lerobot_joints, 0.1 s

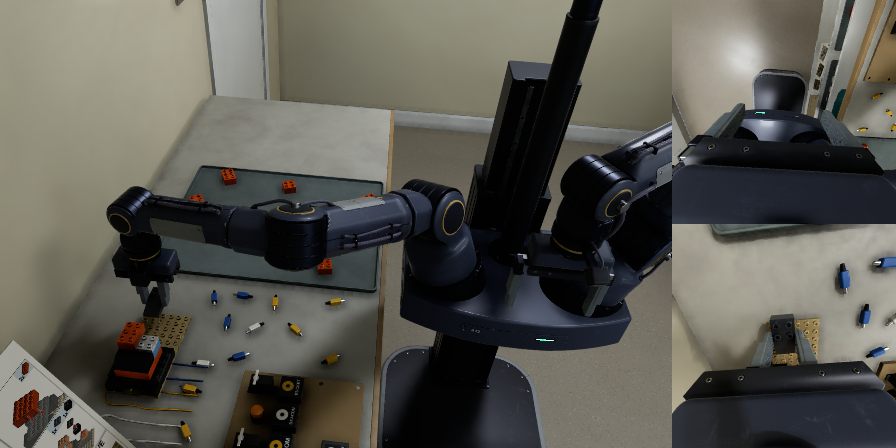R joints 37 60 -88 64 67 82 76, 223 -728 62, 0 0 -100, -1 100 0, 31. L joints -42 20 10 100 -16 77 58, 308 -21 264, 0 0 -100, 0 -100 0, 110. Torso joints 481. Base. Camera 945 -304 906, -77 -7 -64, -12 99 4
{"right_j1.pos": 37.4, "right_j2.pos": 60.0, "right_j3.pos": -88.4, "right_j4.pos": 63.5, "right_j5.pos": 66.7, "right_j6.pos": 82.2, "right_j7.pos": 76.1, "right_grip.pos": 28, "left_j1.pos": -42.3, "left_j2.pos": 19.8, "left_j3.pos": 9.8, "left_j4.pos": 99.9, "left_j5.pos": -15.9, "left_j6.pos": 77.2, "left_j7.pos": 57.8, "left_grip.pos": 100, "t1.pos": 480.5, "forward.pos": 0.0, "left.pos": 0.0, "turn_left.pos": 0.0}

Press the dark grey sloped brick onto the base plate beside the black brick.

{"right_j1.pos": 36.6, "right_j2.pos": 60.4, "right_j3.pos": -88.1, "right_j4.pos": 62.5, "right_j5.pos": 66.7, "right_j6.pos": 81.9, "right_j7.pos": 78.0, "right_grip.pos": 0, "left_j1.pos": -42.3, "left_j2.pos": 19.8, "left_j3.pos": 9.8, "left_j4.pos": 99.9, "left_j5.pos": -15.9, "left_j6.pos": 77.2, "left_j7.pos": 57.8, "left_grip.pos": 100, "t1.pos": 480.4, "forward.pos": -0.2, "left.pos": 0.0, "turn_left.pos": 0.0}
